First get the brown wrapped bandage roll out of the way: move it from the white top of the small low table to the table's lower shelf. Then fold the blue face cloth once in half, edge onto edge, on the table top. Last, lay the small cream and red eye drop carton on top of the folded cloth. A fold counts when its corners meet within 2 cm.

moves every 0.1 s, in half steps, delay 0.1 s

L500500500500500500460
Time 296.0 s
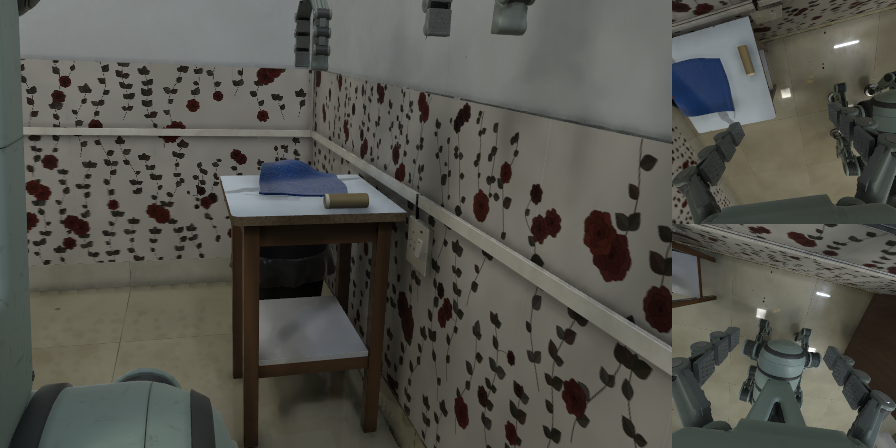C517 R533495378500600500524500403116e532446294 L496507480500600500524500403116e415470479

L502510506502500494460
L504526516504500486460
L504542526504500478500
L506554534506500470460
L508560538508500468460e442576488
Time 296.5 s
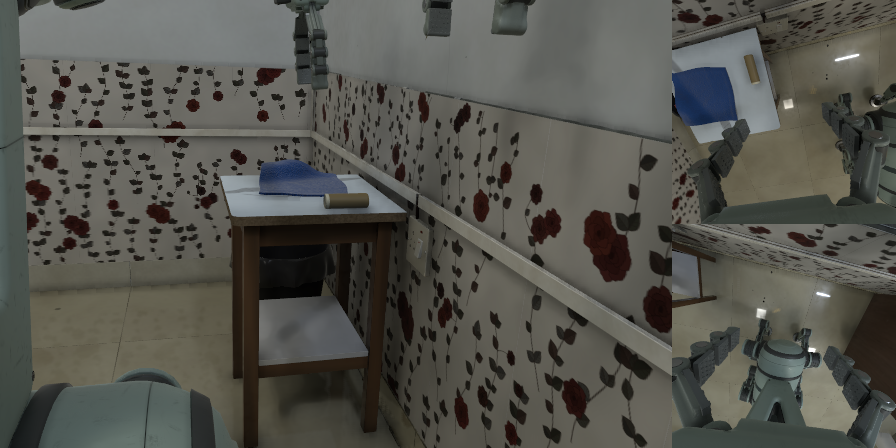C517 R533495378500600500524500403116e532446294 L497513484512599503524500403097e410477479

L508560538508500466462
L506560540510500466500
L506558540510500466500
L508558538508500466500e448572464
L506560538508500466500
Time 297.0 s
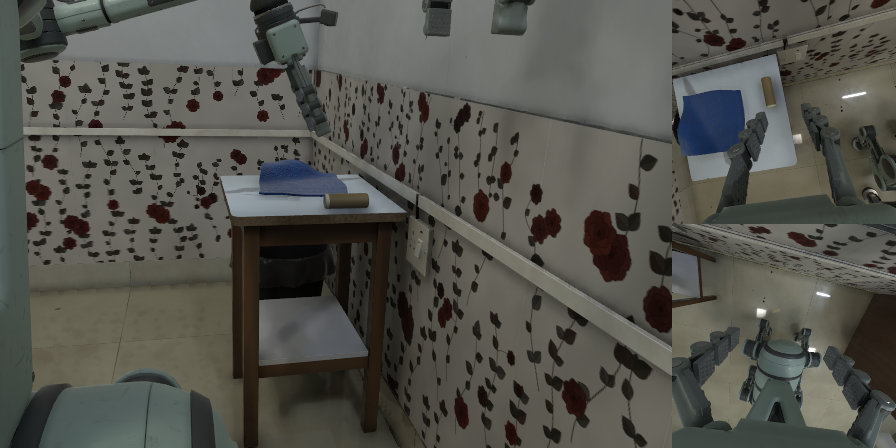C517 R533495378500600500524500403116e532446294 L499530494542590511524500403052e395497473

L508558536508502466500
L508556536508502466500e460562456
L506548530508500472500e472554462
L504532520506498482500e484536474
L502516510502500490500
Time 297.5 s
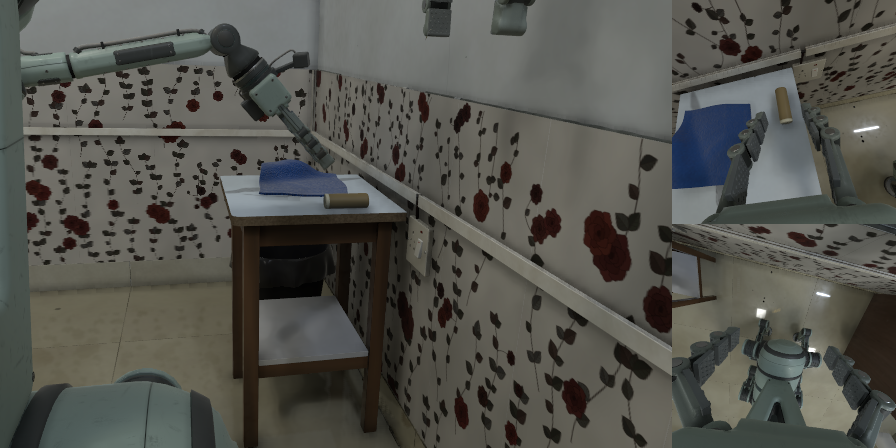C517 R533495378500600500524500403116e532446294 L501544504566574516524500403052e383514462

L502510504500500494500
L502506502
hold
L500500500
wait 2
L502504502
L512518504
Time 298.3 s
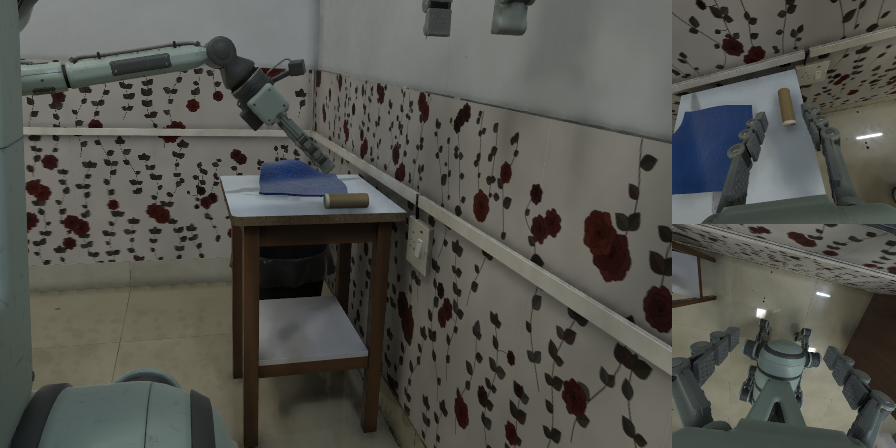C517 R533495378500600500524500403116e532446294 L501546505569571517524500403052e382516460

L522534504
L526544506e518500510
L524544506e520504510
L522540506e516500510
L518536504500500500469e514500508
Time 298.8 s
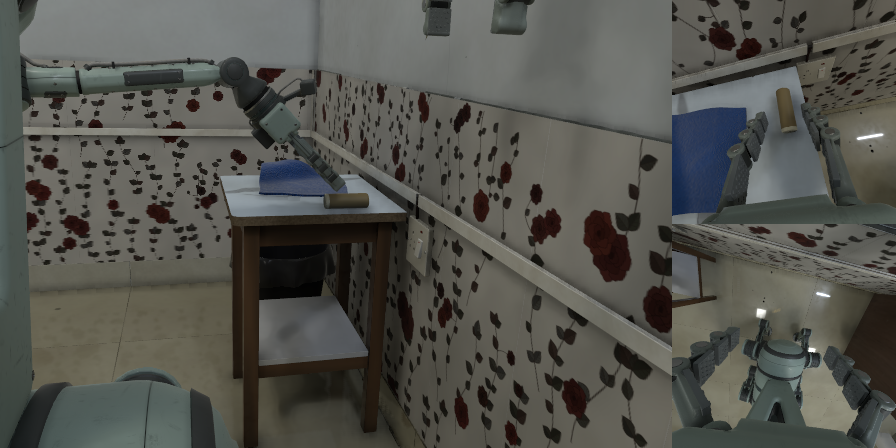C517 R533495378500600500524500403116e532446294 L506555506569571517524500403052e386516463

L516528504e512490510
L512524504e508438530
L508516502e504426532
L504506498e502464514
Le500494502
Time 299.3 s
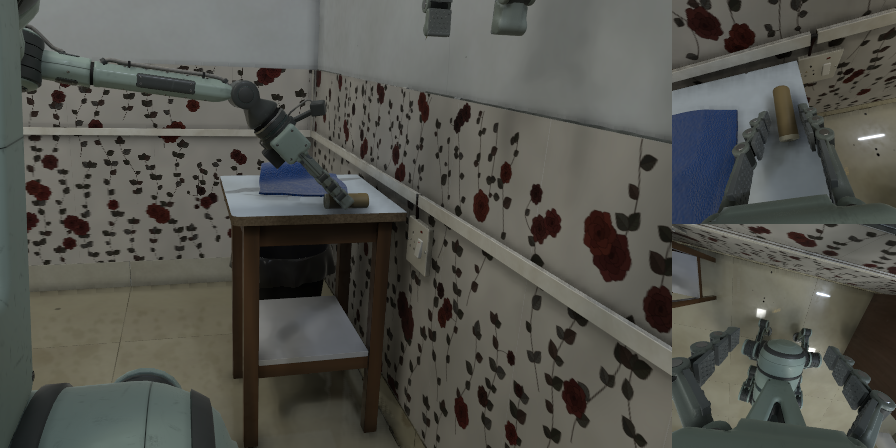C517 R533495378500600500524500403116e532446294 L510563507569571517524500403038e389506468

hold
hold
L500500500
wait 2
L492472500e490484500
L480444498e476472496
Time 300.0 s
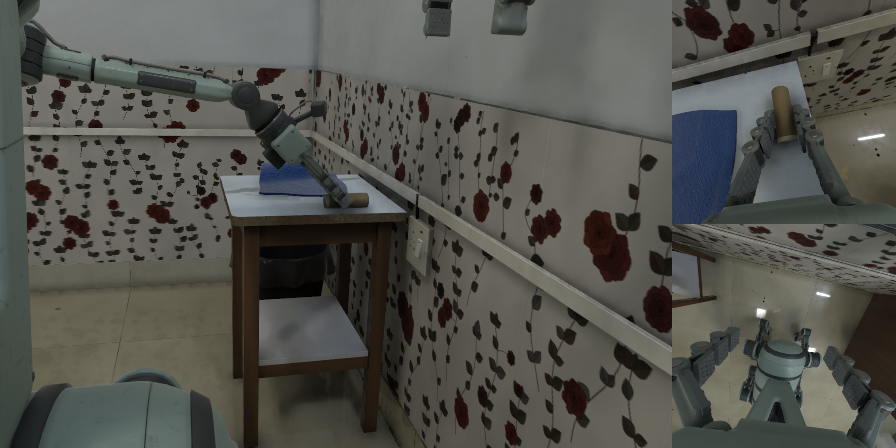C517 R533495378500600500524500403116e532446294 L510562507569571517524500403027e389505469

L452442494500496500500e452492476
L424456493500490500500
L402478495500486500500
L394496495500486500500e421532425
L392506495500486500500e425530419
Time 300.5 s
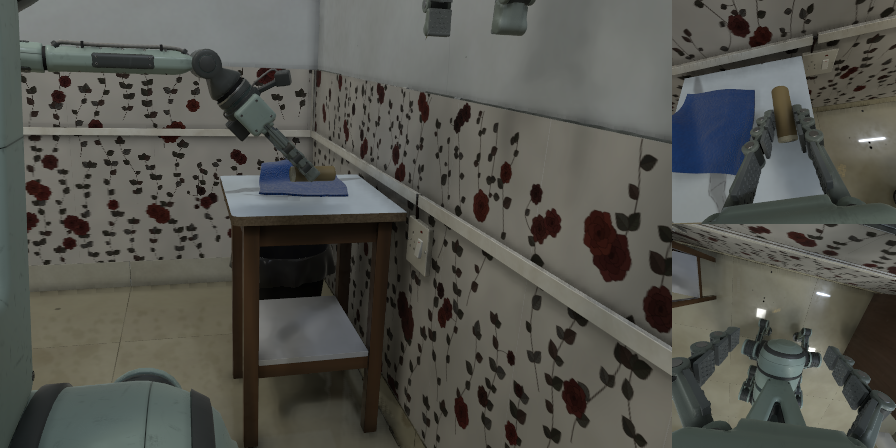C517 R533495378500600500524500403116e532446294 L492551506567571522531500405027e375506460

L390506495500484500500e431522415
L390506495500484500500e431494419
L390508493500486500500e431454427
L390508493500486502500e435422435
L392508495498484500500e443406440
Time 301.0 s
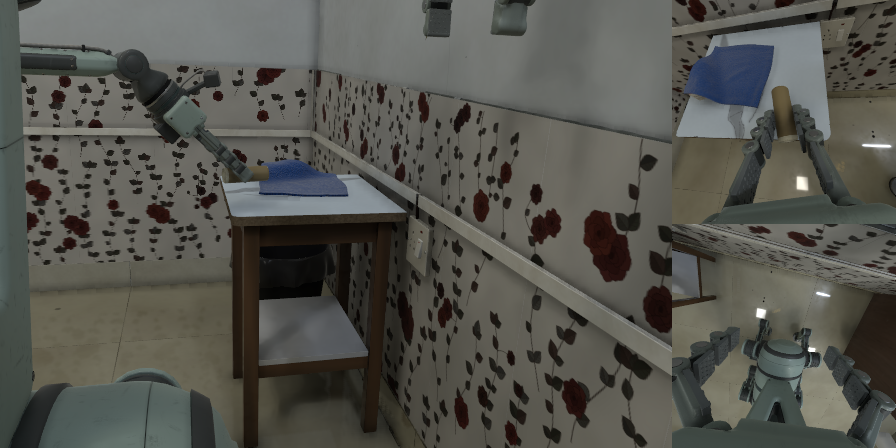C517 R533495378500600500524500403116e532446294 L462552504564570532544500410027e355506438

L396516495498484500500e456408446
L402530497500486500500e472402462
L422558501500490500500e492420492
L446584506500492502500e508450522
L472600508e524482550
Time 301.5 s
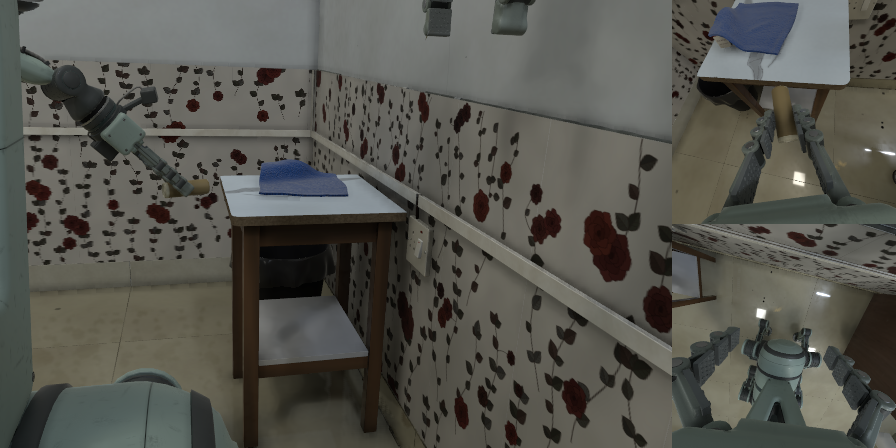C517 R533495378500600500524500403116e532446294 L437562504560570539555499417027e345482427

Re500502498 L490606508e528516556
L508606514
L520600518
L532590526e567516591
L540580530e585502603
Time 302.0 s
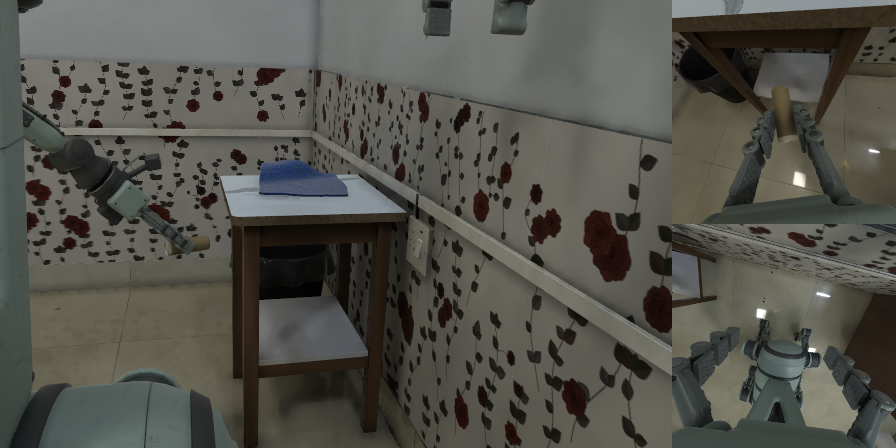C517 R533495378500600500524500403116e532446294 L439590507559570540556500417027e353488441

L532556530500500502500e607466615
L522536522e627440615
L522530510e621456591
L522528508e591488559
L522524512e572502539
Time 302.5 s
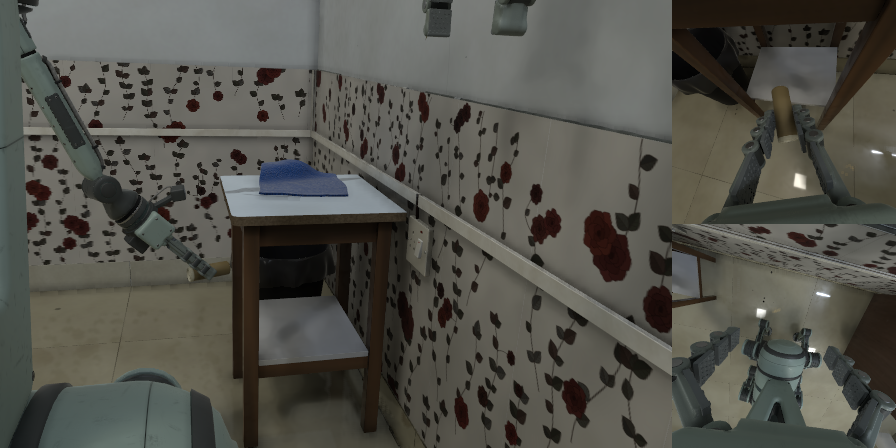C517 R533495378500600500524500403116e532446294 L447603513559571540556500417027e382481469

L522526512e566510529
L534538520e588522533
L550558532e622544533
L564574539e626568523
L566578539e600578505
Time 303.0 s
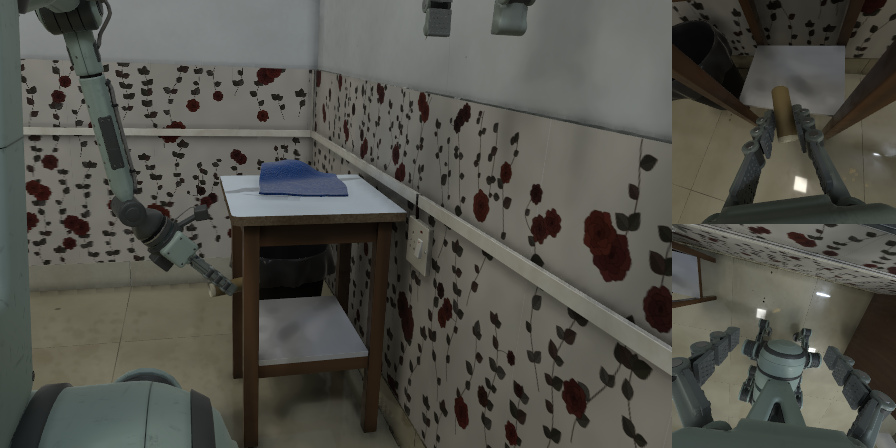C517 R533495378500600500524500403116e532446294 L457615519559571539555500417027e407487478

L560572535e570580493
L554562532e548574486
L546548528500498500500e532562484
L536534524e520544484
L528522524e514538488
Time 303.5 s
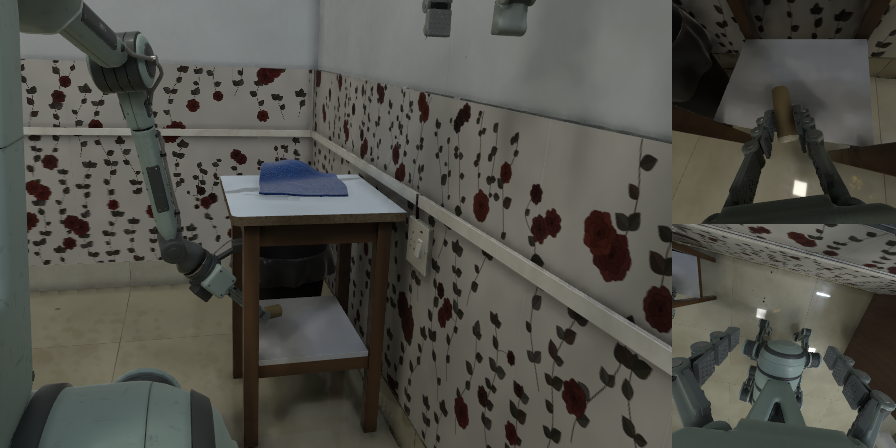C517 R533495378500600500524500403116e532446294 L472632527559571539556499417027e426507476

L526520522502500502517e512534488
L516514514500500502500e508526492
L506504506
L500502502
hold
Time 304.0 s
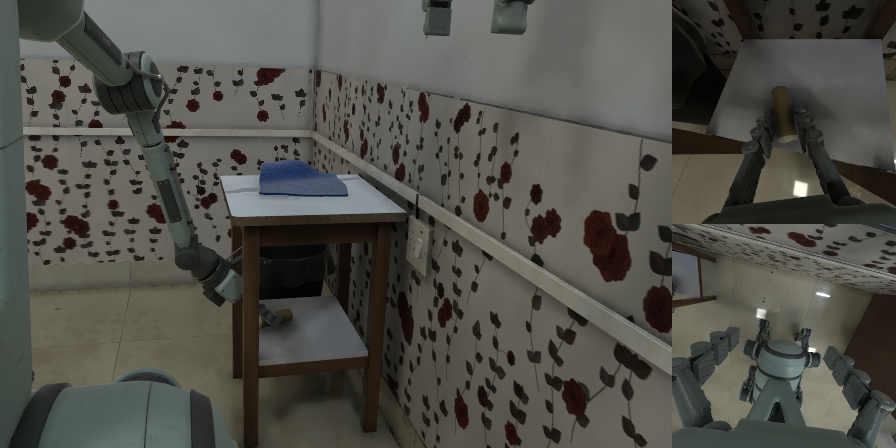C517 R533495378500600500524500403116e532446294 L476636531558571539556500417029e429515474

hold
hold
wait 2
L482482488
L462464476
L452450470
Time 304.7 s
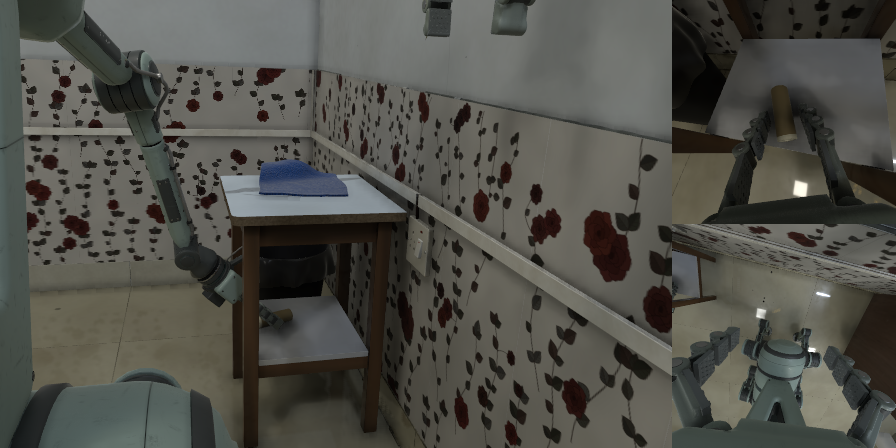C517 R533495378500600500524500403116e532446294 L475635530558571539556500417044e427513475

L446448464498502502500
L440438461
L438432457498504502500
L436428457498504502500
L436426457498506502500
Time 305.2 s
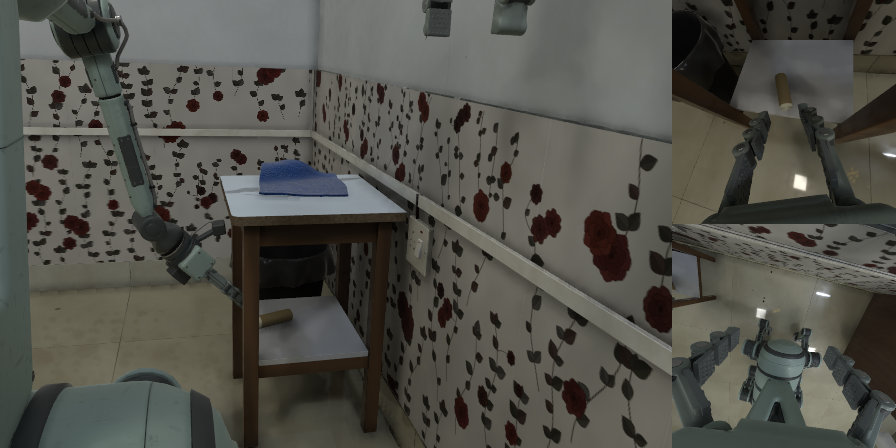C517 R533495378500600500524500403116e532446294 L460619520557572539555500417044e411493479

L440424461498506504500
L446418468498508504483
L462408476498510506500e430412465
L476402486496512508500e432412457
L488398496496512510500
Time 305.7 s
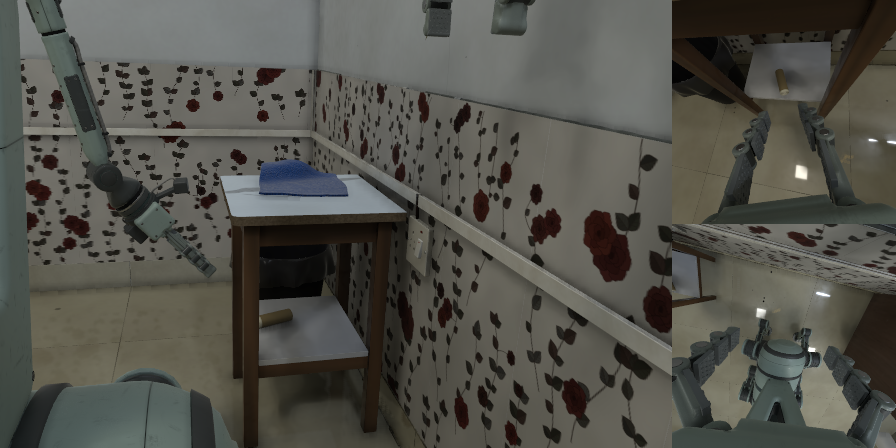C517 R533495378500600500524500403116e532446294 L445597511556575534551502414044e393469473

L494396504496512510500
L496394508496514510500
L500396508496514510500
L508398508494514512500
L522402510494516512500
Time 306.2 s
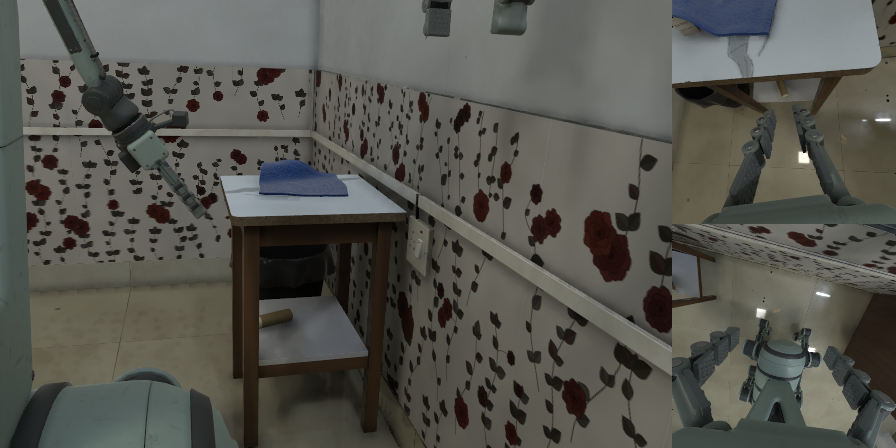C517 R533495378500600500524500403116e532446294 L443568511552582525540503408027e392442464

L548422516494516512500
L574446525494516512500
L590472529496516512500
L598488531496514512500e612506507
L600498531496512510500e610518507
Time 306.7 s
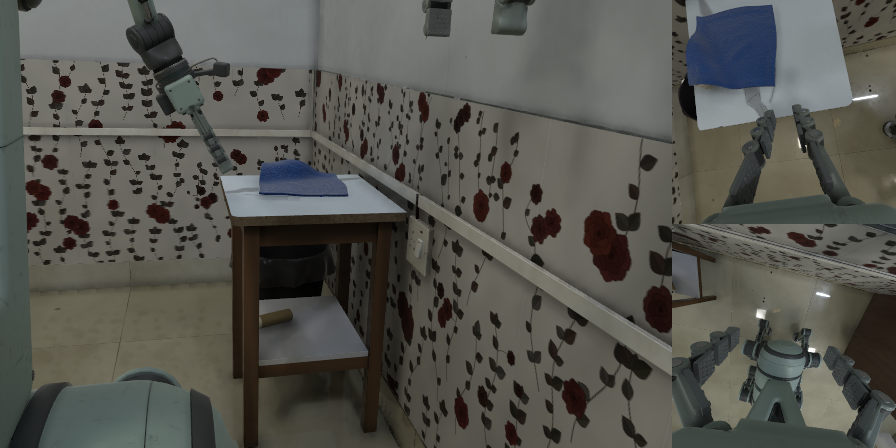C517 R533495378500600500524500403116e532446294 L458550517544589514526502403027e423425461

L598500531496512508500e602526505
L596498531498512508500e590532505
L592498529498512508500e564532507
L570498521498508506500e532528510
L542500516500504504500e510518508
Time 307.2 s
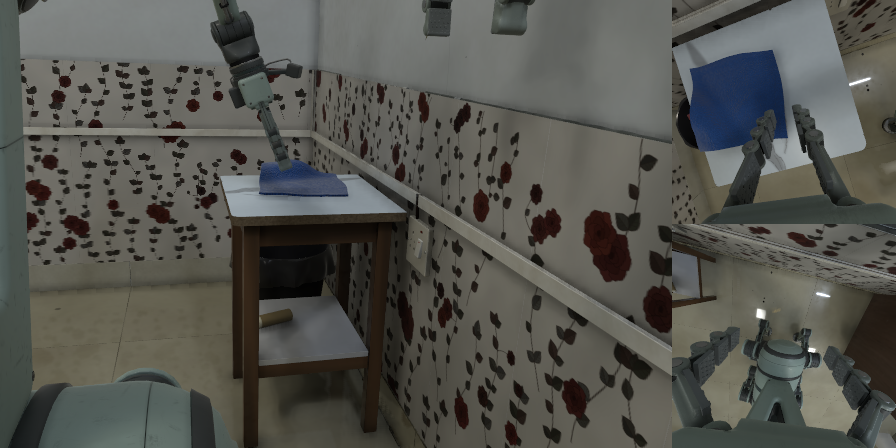C517 R533495378500600500524500403116e532446294 L485549524536593505514500401027e450433462

L522498510500504502500e502510506
L510498504
L504500502
L502500502
hold
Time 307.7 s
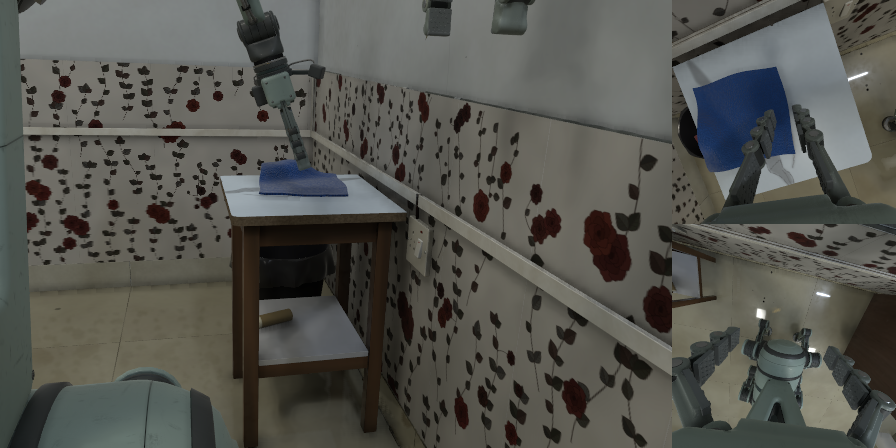C517 R533495378500600500524500403116e532446294 L492549526534594503511500401027e452436463

hold
L504520500
L508540500
L510548502
L508542500
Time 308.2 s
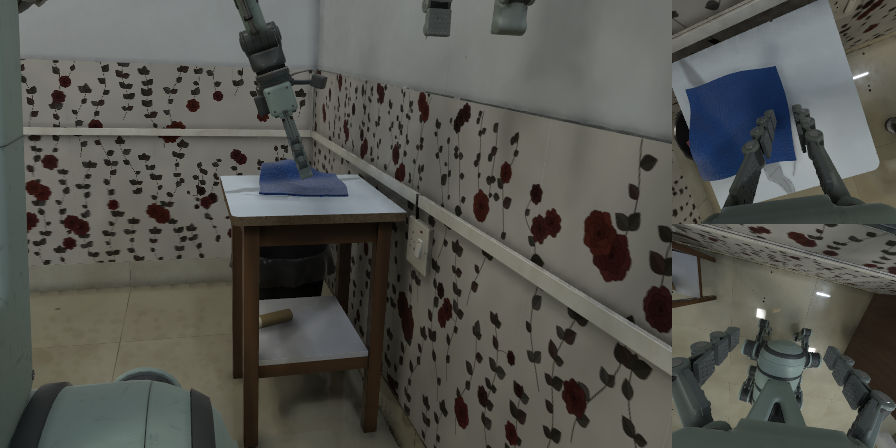C517 R533495378500600500524500403116e532446294 L493555527534594503511500401027e453439465

L506534500
L502526502
L502520500
L500518498500500500473
L500512500
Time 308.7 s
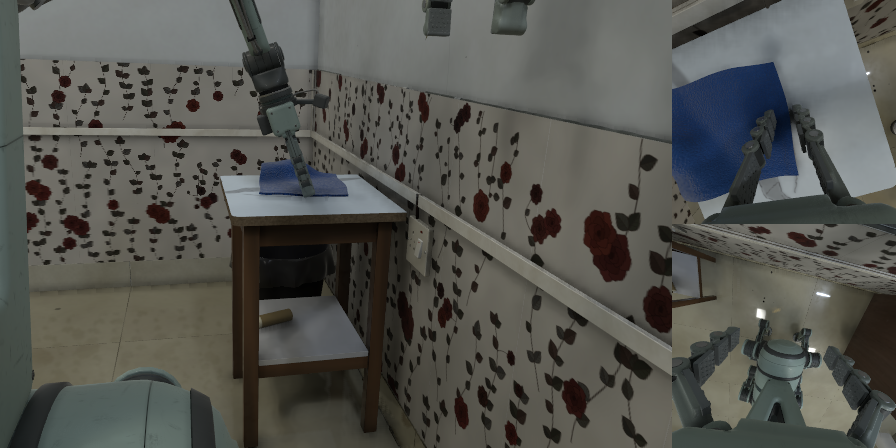C517 R533495378500600500524500403116e532446294 L495563527534594504511500401027e454445468

L500510498500500498500
hold
L500510496
L500510498498502498500
hold
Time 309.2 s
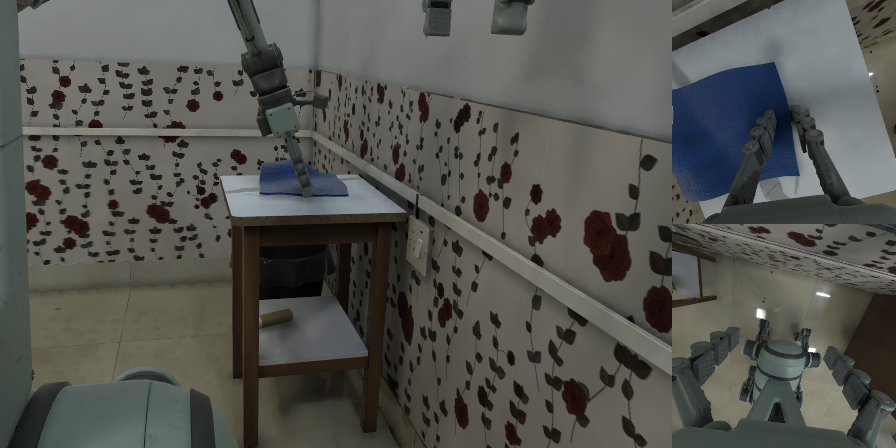C517 R533495378500600500524500403116e532446294 L495563527535594505511501401027e453445468

L500510496498500498500
hold
L498510496
L498510498496500500500
hold
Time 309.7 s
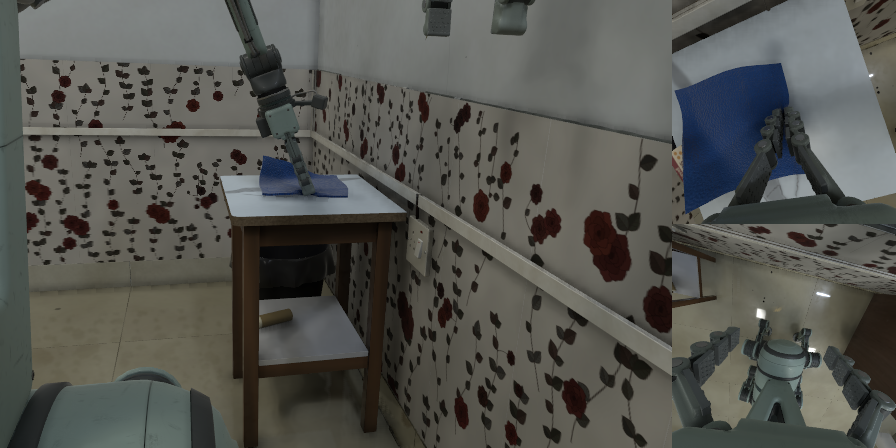C517 R533495378500600500524500403116e532446294 L495563527536593505511501401003e452445469

hold
hold
hold
L498500480
L500494462
L504494454
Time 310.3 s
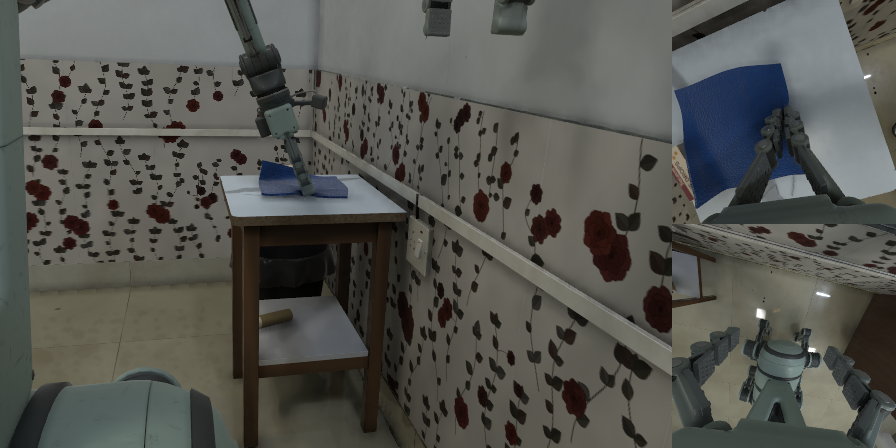C517 R533495378500600500524500403116e532446294 L495563524536593504511500401003e451444468

L506496452
L504498456
L504500466
L502500478
L500500490
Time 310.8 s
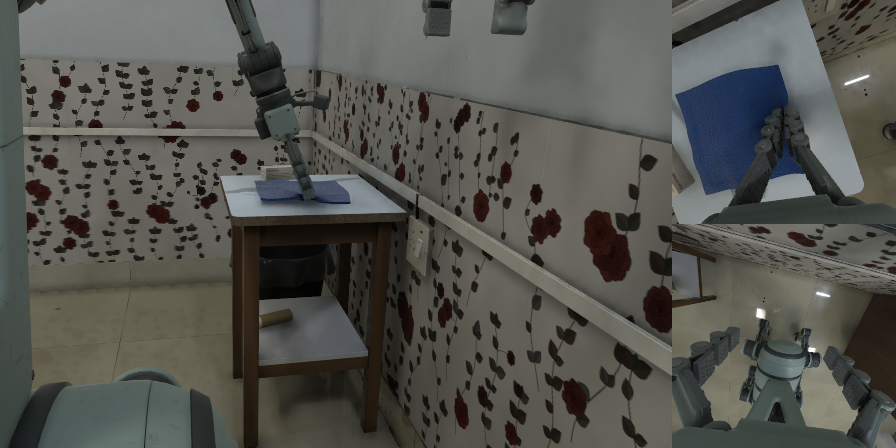C517 R533495378500600500524500403116e532446294 L496562513536593504511500401003e450437465

L500500496
L500502496
hold
hold
hold
L498482516504500502500
